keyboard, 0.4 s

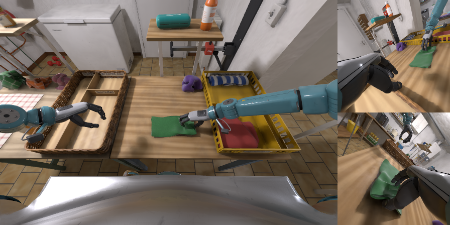R 108 550 275, -25 97 4, -96 -25 14, 57, tips 15 11 124, 21 83 126, 4 83 125. L -294 420 226, 40 92 -2, -50 20 -84, 25, tips 15 -27 124, 21 -67 126, 4 -67 126. Base. Head 0 57. Camera 582, 0 84 54, 100 0 0

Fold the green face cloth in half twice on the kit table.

R> d11 r29 l2 L> x1
